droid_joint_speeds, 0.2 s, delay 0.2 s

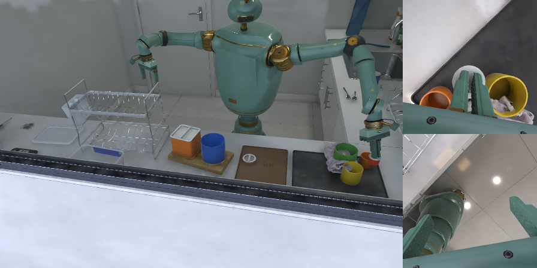R joints 90 72 -73 108 138 -128 82, 419 -386 261, 0 0 -100, 0 -100 0, 110. L joints 53 120 -95 89 110 -35 43, 141 774 130, 17 35 -92, 90 -44 0, 7. Torso joints 379. Base. Camera 1330 998 994, -55 -60 -57, -70 71 -7

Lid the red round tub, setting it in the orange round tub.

[0.03, 0.00, 0.00, 0.00, 0.04, -0.03, 0.02, 0.00, 0.12, 0.39, -0.30, 0.37, -0.11, 0.19, -0.12, 0.97, -0.009, 0.000, 0.000, 0.00]
